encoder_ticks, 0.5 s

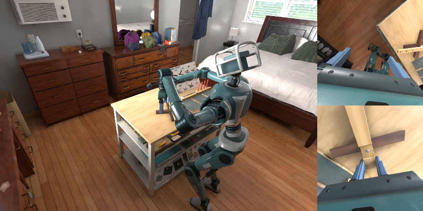R joints 89 21 -100 76 -89 76 -78, 538 -81 100, 4 4 -100, 72 69 6, 30. L joints 167 75 -132 112 -61 115 -121, 309 382 387, 0 0 -100, 39 -92 0, 110. Torso joints 377. Base. Camera -181 1126 978, 48 -68 -55, -81 -59 3
3057,2286,911,2917,1033,2918,1158,30,3953,2907,546,3320,1352,3358,672,110,377,0,0,2048

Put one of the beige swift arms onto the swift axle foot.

3056,2260,906,2879,1045,2948,1144,0,3953,2907,546,3321,1352,3358,672,110,377,0,0,2048
